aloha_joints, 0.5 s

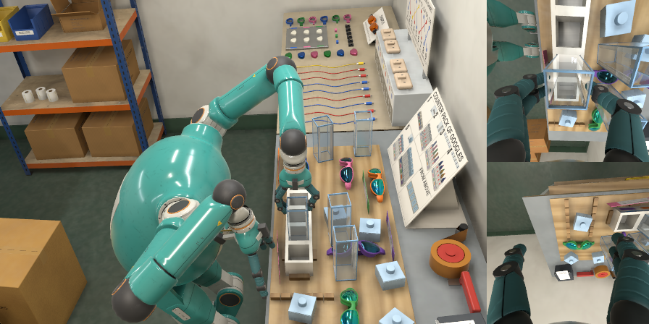R joints 130 126 -63 130 121 -105 -51, 298 -386 267, 25 0 -97, 0 100 0, 126, tips 0 -75 146, 12 74 147, -12 74 147. L joints 151 33 -95 98 -52 76 87, 367 -81 179, 0 1 -100, 100 -1 0, 53, tips 0 36 145, 12 -35 147, -12 -34 147. Torso joints 407. Base. Camera 421 -1214 1220, -13 79 -60, 99 9 -11
[2.639, 0.578, -1.660, 1.711, -0.906, 1.322, 1.519, 0.42, 0.000, 0.036, 0.145, 0.012, -0.035, 0.147, -0.012, -0.034, 0.147, 2.264, 2.207, -1.091, 2.270, 2.118, -1.835, -0.889, 1.00, 0.000, -0.075, 0.146, 0.012, 0.074, 0.147, -0.012, 0.074, 0.147, 0.407, 0.000, 0.000, 0.000]

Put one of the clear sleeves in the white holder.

[2.622, 0.572, -1.673, 1.732, -0.927, 1.291, 1.533, 0.31, 0.000, 0.029, 0.143, 0.012, -0.028, 0.146, -0.012, -0.027, 0.146, 2.264, 2.208, -1.091, 2.270, 2.118, -1.835, -0.889, 1.00, 0.000, -0.075, 0.146, 0.012, 0.074, 0.147, -0.012, 0.074, 0.147, 0.407, 0.000, 0.000, 0.000]
